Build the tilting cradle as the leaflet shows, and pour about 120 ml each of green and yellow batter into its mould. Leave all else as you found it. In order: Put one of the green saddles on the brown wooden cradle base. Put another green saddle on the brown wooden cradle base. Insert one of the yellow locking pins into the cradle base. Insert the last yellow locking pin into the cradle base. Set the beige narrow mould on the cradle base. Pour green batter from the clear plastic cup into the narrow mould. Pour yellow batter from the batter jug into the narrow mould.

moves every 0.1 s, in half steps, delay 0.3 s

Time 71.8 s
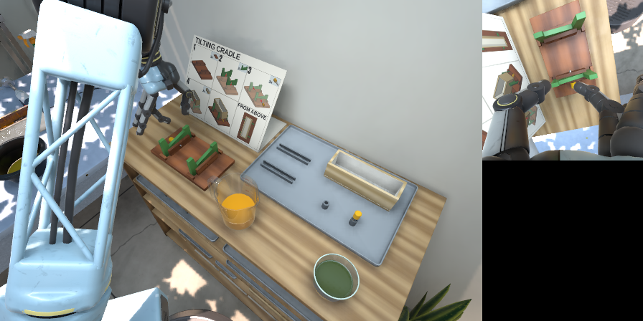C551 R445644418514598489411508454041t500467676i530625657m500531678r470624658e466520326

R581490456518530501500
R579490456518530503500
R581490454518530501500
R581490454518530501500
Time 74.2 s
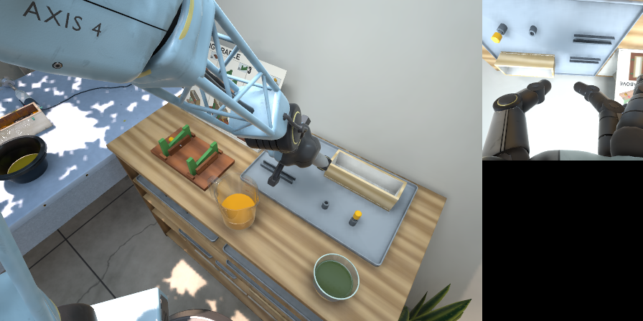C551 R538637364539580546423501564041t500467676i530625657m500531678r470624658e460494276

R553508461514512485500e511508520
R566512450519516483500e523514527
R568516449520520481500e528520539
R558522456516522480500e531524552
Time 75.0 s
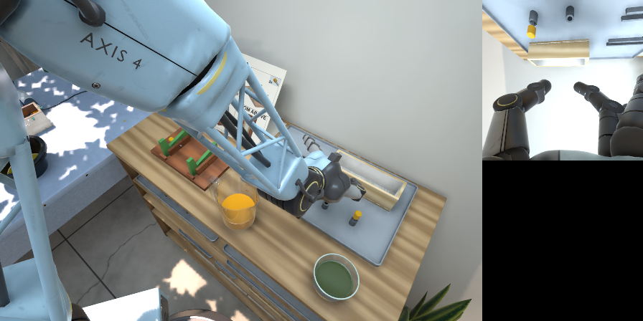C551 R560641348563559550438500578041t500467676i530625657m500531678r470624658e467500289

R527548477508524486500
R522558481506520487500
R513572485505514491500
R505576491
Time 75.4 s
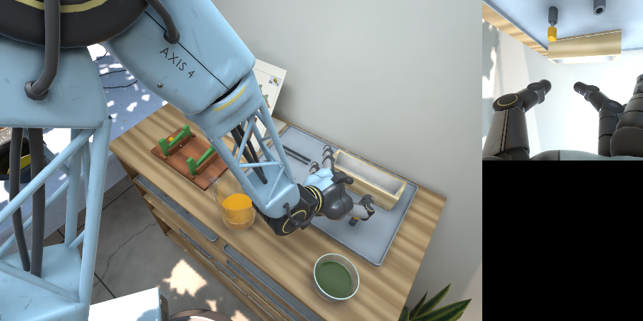C551 R569647341579546540455500589041t500467676i530625657m500531678r470624658e474509305

R502560494501504498500
R501536496
R498516499e514516508
hold
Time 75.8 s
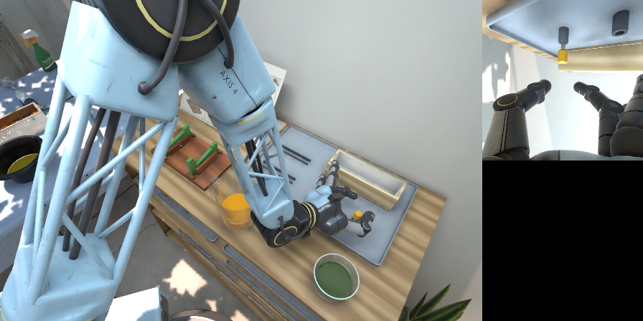C551 R571662338584541534463499593041t500467676i530625657m500531678r470624658e484522319

hold
hold
R500500500
hold
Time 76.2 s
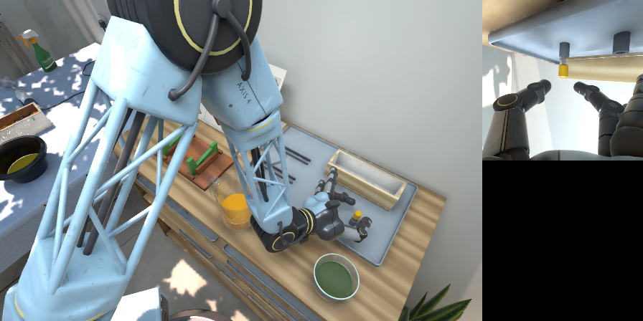C551 R571665338585541534463500593041t500467676i530625657m500531678r470624658e485524320

R500502500t500504500m500496500
R502506501t500505500m500495500
R504512501t500505500
R504520501t500503499i500499501m500497499
R503524503t500508498i500495505m500489497r500498502
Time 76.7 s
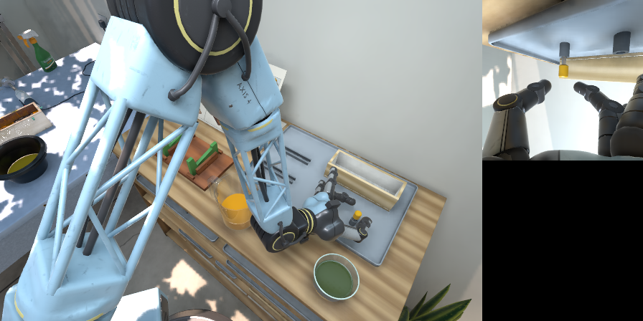C551 R571665338585541534463500593037t500469676i530625657m500529678r470624658e486525321

R503524503t500501500i500499500m500498500r500501499
R504520501t500505499i500497502m500494499r500499501
R502512501t500498501i500503497m500504502r500502498
R502506501
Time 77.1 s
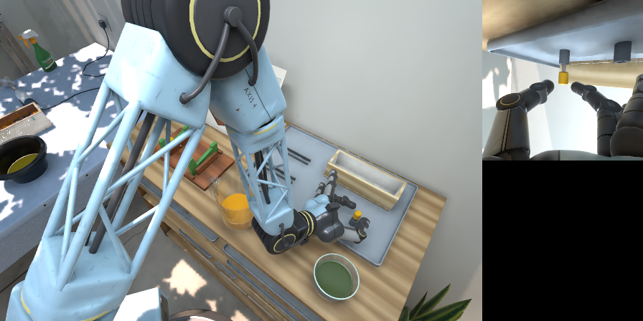C551 R572670339585541534463500593024t500475675i530623659m500522676r470623659e489529324

Ri500503498
hold
Rt500502500m500498500
Rt500505500m500495500
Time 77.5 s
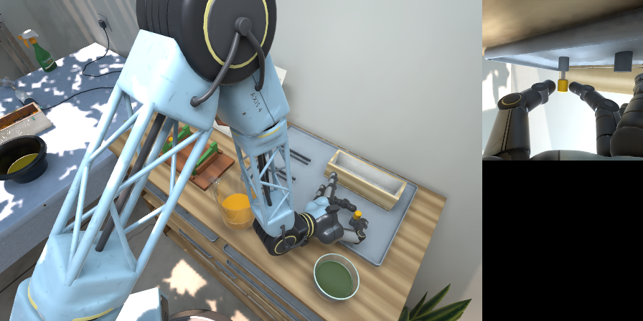C551 R573672339585541534463500593026t500474676i530624657m500524678r470623659e490531325

Rm500495500
Rt500505500m500495500
Rt500505500m500495500
Rt500505500m500495500
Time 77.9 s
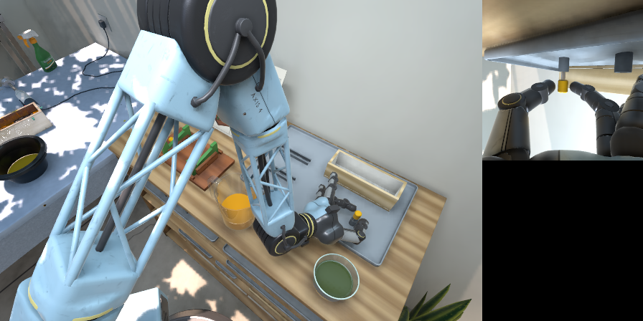C551 R573672339585541534463500593022t500476676i530625657m500521678r470622659e490531325

Rt500503499m500494498r500502498
Rt500510496i500496503m500483493r500499501
Rt500516492i500492507m500473486r500495504
Rt500518492i500492506m500472486r500492507
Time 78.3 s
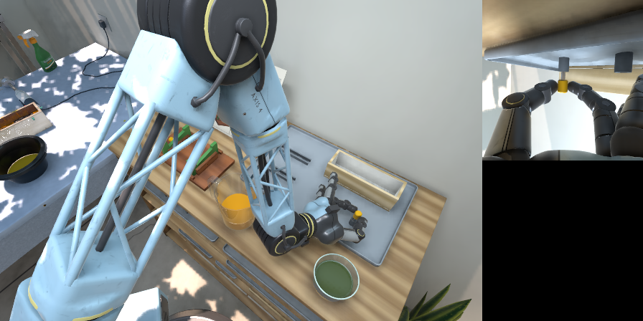C551 R573672339585541534463500593015t500480676i530625657m500519679r470622659e490531325

Rt500518492i500492506m500471486r500491507
Ri500492506r500492506
Ri500492505r500492505
Ri500492505
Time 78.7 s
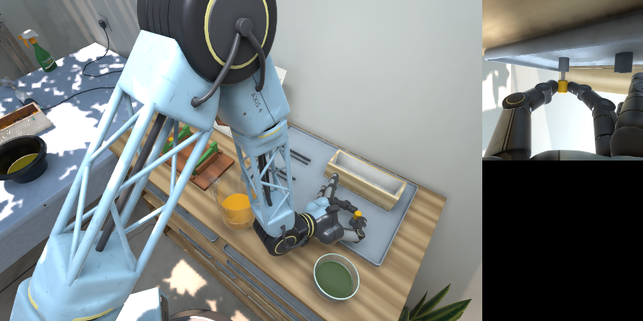C551 R573672339585541534463500593012t500481675i530617664m500517678r470616664e490531325

Ri500492505r500495503
R498498499i500492505r500493504
R498492499i500492505
R500482500
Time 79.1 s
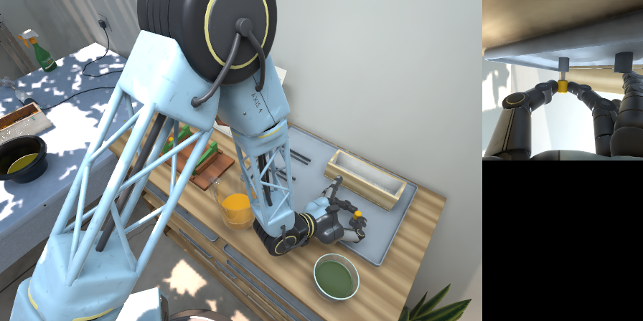C551 R573672339585541534463500593012t500481675i530607670m500517678r470607670e490531325

R500468500i500497501r500497502
R498456499
R498452499
R500454500i500497501r500500499e479460463
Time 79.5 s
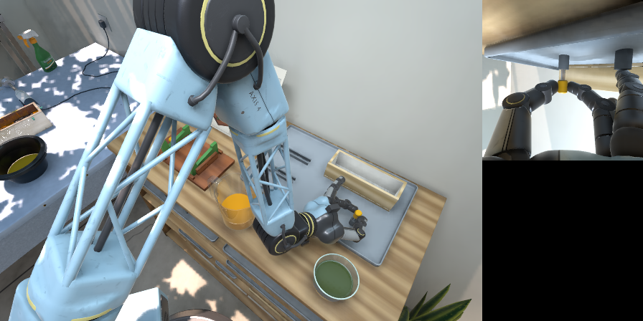C551 R573670339585541534463500593012t500481675i530599675m500517678r470601674e487528323

R502466501e485470471
R501480498
R499492502r500496502
R500496500
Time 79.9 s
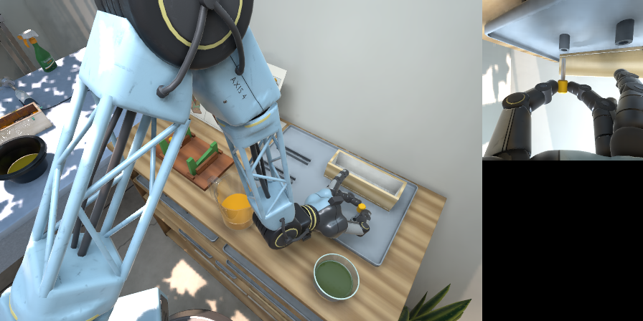C551 R573660339585541534463500593012t500481675i530597675m500517678r470599675e482520316

hold
hold
R497490503499496502500
R495476505496494505500
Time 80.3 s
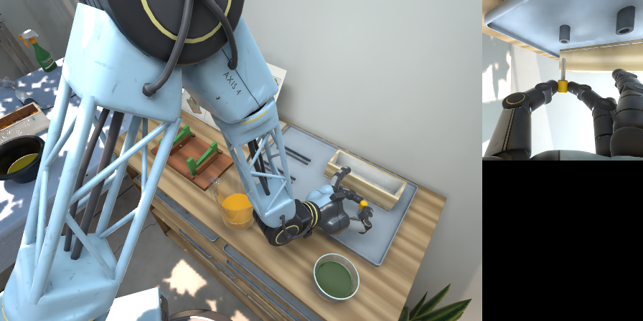C551 R573658339585541534463500593012t500481675i530595676m500517678r470596676e482519316

R488454507494490513500e449448452
R482438514491484518500e423434441
R472432519488482520500e419432427
R467438522488484521500e430438416
